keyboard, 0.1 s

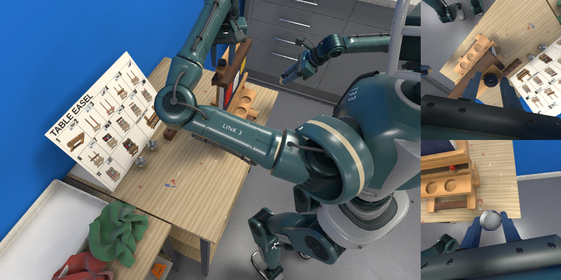R 309 750 827, -55 82 15, 26 0 97, 37. L 41 523 643, 0 100 0, -99 0 -13, 38. Base. Camera 921, 1 82 57, 100 -1 0

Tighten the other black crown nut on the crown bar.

R> x6 L> q5
